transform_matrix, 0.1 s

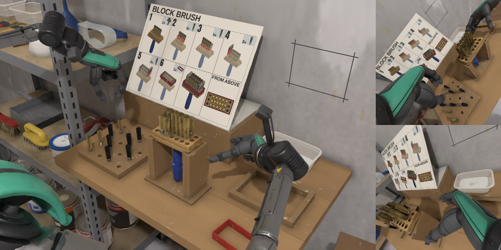R 615 -166 147, -19 86 -47, 98 13 -17, 96, tips 15 -12 123, 21 106 124, 4 106 125, -12 107 122, -28 104 102. L 531 145 239, 6 5 -100, -92 39 -4, 26, tips 14 -26 125, 24 -67 126, 6 -68 125, -10 -40 66, -21 -39 60. Base. Camera -27 -575 692, 66 54 -53, 63 -78 -1
right matrix: 0.089 0.977 -0.193 0.615 0.492 0.125 0.862 -0.166 0.866 -0.171 -0.469 0.147; gripper: 0.096; thumb: 0.015 -0.012 0.123; index: 0.021 0.106 0.124; middle: 0.004 0.106 0.125; ring: -0.012 0.107 0.122; little: -0.028 0.104 0.102
left matrix: -0.384 -0.921 0.059 0.531 -0.921 0.387 0.048 0.145 -0.067 -0.036 -0.997 0.239; gripper: 0.026; thumb: 0.014 -0.026 0.125; index: 0.024 -0.067 0.126; middle: 0.006 -0.068 0.125; ring: -0.010 -0.040 0.066; little: -0.021 -0.039 0.060
base: 0.000 0.000 0.000

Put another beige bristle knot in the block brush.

right matrix: 0.089 0.977 -0.193 0.615 0.492 0.125 0.862 -0.166 0.866 -0.171 -0.469 0.146; ring: -0.013 0.107 0.122
left matrix: -0.236 -0.971 0.032 0.524 -0.971 0.237 0.031 0.177 -0.037 -0.023 -0.999 0.222; thumb: 0.015 -0.026 0.125; ring: -0.010 -0.041 0.066
